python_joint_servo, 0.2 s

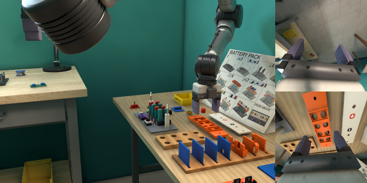R joints -21 48 -63 116 0 -65 -45, 41 -229 81, 0 -1 -100, -88 -47 0, 71. L joints 38 35 -43 117 56 -115 57, 442 193 394, 0 0 -100, 0 100 0, 94. Torso joints 583. Base. Camera 56 836 439, 22 -94 -26, -97 -23 -1
right.servo_j([-0.368, 0.840, -1.098, 2.021, -0.007, -1.128, -0.792])
right.gripper.move(0.071)
left.servo_j([0.670, 0.613, -0.753, 2.047, 0.983, -2.008, 0.997])
left.gripper.move(0.094)
torso.move(0.583)
base.move(0.000, 0.000, 0.000)

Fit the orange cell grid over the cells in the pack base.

right.servo_j([-0.354, 0.809, -1.120, 1.940, -0.015, -1.072, -0.826])
